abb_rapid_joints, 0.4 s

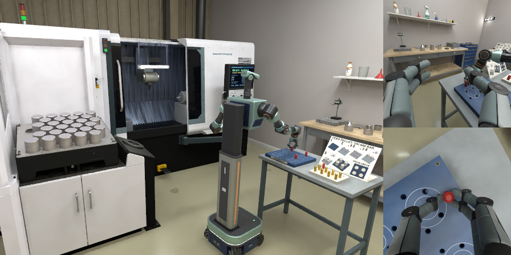R joints 48 -8 36 8 -70 38, 694 -102 69, 24 24 -94, 81 -58 6, 11, tips 0 -14 145, 12 16 146, -12 11 146. L joints -8 31 118 88 -27 37, 558 203 328, 80 -59 0, -59 -80 -1, 66, tips 0 42 145, 12 -41 147, -12 -41 147. Torso joints 810. Base. Camera -1686 -1492 926, 59 77 -25, 80 -60 2
T_ROB_R: MoveAbsJ [48.2,-7.6,36.2,8.1,-69.6,38.3], vmax, fine, tool0;
T_ROB_R: g_MoveTo 10.8;
T_ROB_R: Set_thumb [0.0,-14.5,145.0];
T_ROB_R: Set_index [11.5,15.8,146.3];
T_ROB_R: Set_middle [-11.5,11.1,146.0];
T_ROB_L: MoveAbsJ [-7.7,31.5,117.9,88.4,-26.6,36.5], vmax, fine, tool0;
T_ROB_L: g_MoveTo 66.0;
T_ROB_L: Set_thumb [0.0,42.4,145.5];
T_ROB_L: Set_index [11.5,-40.6,146.6];
T_ROB_L: Set_middle [-11.5,-40.8,146.5];
Set_torso [810.5];
Set_base [0.0,0.0,0.0];

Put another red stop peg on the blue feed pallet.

T_ROB_R: MoveAbsJ [48.1,-7.6,36.3,8.0,-69.5,38.3], vmax, fine, tool0;
T_ROB_R: g_MoveTo 24.6;
T_ROB_R: Set_thumb [0.0,-24.1,145.1];
T_ROB_R: Set_index [11.5,25.0,146.4];
T_ROB_R: Set_middle [-11.5,21.7,146.0];
T_ROB_L: g_MoveTo 66.6;
T_ROB_L: Set_thumb [0.0,43.1,145.2];
T_ROB_L: Set_index [11.5,-41.5,146.5];
T_ROB_L: Set_middle [-11.5,-41.3,146.5];
Set_base [0.0,-0.1,0.0];
